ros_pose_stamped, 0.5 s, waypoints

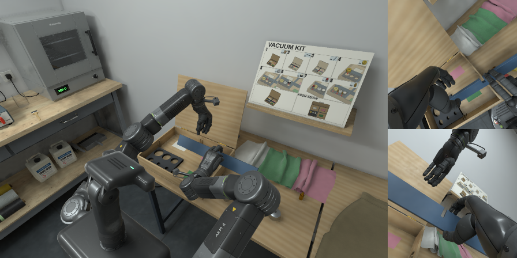R 581 -10 206, 82 0 -57, 57 0 82, 50, tips 15 12 125, 23 77 125, 6 77 125, -10 43 56, -22 42 51. L 621 96 281, -44 0 -90, -90 5 44, 39, tips 15 -20 124, 21 -74 125, 4 -74 125, -12 -75 122, -27 -77 109. Base. Camera -26 -366 903, 63 49 -60, 58 -81 -6
right_pose: {position: {x: 0.5815, y: -0.0104, z: 0.2060}, orientation: {x: 0.624, y: 0.627, z: 0.330, w: 0.329}}
right_gripper: {position: 0.0500}
right_thumb: {thumb_x: 0.0145, thumb_y: 0.0122, thumb_z: 0.1245}
right_index: {index_x: 0.0234, index_y: 0.0772, index_z: 0.1253}
right_middle: {middle_x: 0.0062, middle_y: 0.0771, middle_z: 0.1253}
right_ring: {ring_x: -0.0103, ring_y: 0.0433, ring_z: 0.0559}
right_little: {little_x: -0.0221, little_y: 0.0421, little_z: 0.0506}
left_pose: {position: {x: 0.6212, y: 0.0963, z: 0.2813}, orientation: {x: 0.670, y: -0.708, z: -0.154, w: 0.163}}
left_gripper: {position: 0.0389}
left_thumb: {thumb_x: 0.0154, thumb_y: -0.0202, thumb_z: 0.1240}
left_index: {index_x: 0.0207, index_y: -0.0738, index_z: 0.1252}
left_middle: {middle_x: 0.0042, middle_y: -0.0744, middle_z: 0.1251}
left_ring: {ring_x: -0.0124, ring_y: -0.0748, ring_z: 0.1217}
left_little: {little_x: -0.0273, little_y: -0.0769, little_z: 0.1091}
base: {forward: 0.0000, left: 0.0000, turn_left: 0.000}

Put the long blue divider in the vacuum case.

right_pose: {position: {x: 0.5756, y: 0.0157, z: 0.2093}, orientation: {x: 0.606, y: 0.605, z: 0.366, w: 0.365}}
right_gripper: {position: 0.0351}
right_thumb: {thumb_x: 0.0177, thumb_y: 0.0464, thumb_z: 0.1172}
right_index: {index_x: 0.0223, index_y: 0.0627, index_z: 0.1225}
right_middle: {middle_x: 0.0061, middle_y: 0.0602, middle_z: 0.1208}
right_ring: {ring_x: -0.0106, ring_y: 0.0428, ring_z: 0.0557}
right_little: {little_x: -0.0217, little_y: 0.0421, little_z: 0.0505}
left_pose: {position: {x: 0.6277, y: 0.0808, z: 0.2689}, orientation: {x: 0.665, y: -0.706, z: -0.166, w: 0.177}}
left_gripper: {position: 0.0392}
left_thumb: {thumb_x: 0.0154, thumb_y: -0.0200, thumb_z: 0.1240}
left_index: {index_x: 0.0206, index_y: -0.0737, index_z: 0.1253}
left_middle: {middle_x: 0.0041, middle_y: -0.0744, middle_z: 0.1252}
left_ring: {ring_x: -0.0125, ring_y: -0.0752, ring_z: 0.1216}
left_little: {little_x: -0.0272, little_y: -0.0768, little_z: 0.1091}
base: {forward: 0.0000, left: -0.0001, turn_left: 0.000}
